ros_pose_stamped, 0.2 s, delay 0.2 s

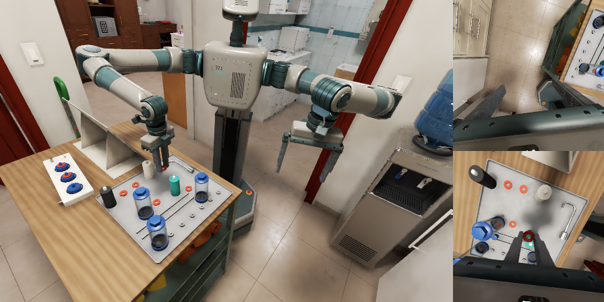R 554 -162 154, 0 0 -100, -97 23 0, 29. L 587 347 297, 0 0 -100, 0 -100 0, 128. Base. Camera 1125 201 727, -79 -15 -60, -24 97 8
right_pose: {position: {x: 0.5544, y: -0.1623, z: 0.1535}, orientation: {x: 0.622, y: -0.783, z: -0.002, w: 0.000}}
right_gripper: {position: 0.0291}
left_pose: {position: {x: 0.5868, y: 0.3466, z: 0.2970}, orientation: {x: 1.000, y: 0.000, z: -0.001, w: 0.001}}
left_gripper: {position: 0.1280}
base: {forward: 0.0000, left: 0.0000, turn_left: 0.000}

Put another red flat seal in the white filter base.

right_pose: {position: {x: 0.6100, y: -0.2643, z: 0.1625}, orientation: {x: 0.622, y: -0.783, z: 0.002, w: -0.001}}
right_gripper: {position: 0.0245}
left_pose: {position: {x: 0.5868, y: 0.3463, z: 0.2974}, orientation: {x: 1.000, y: 0.000, z: -0.001, w: 0.000}}
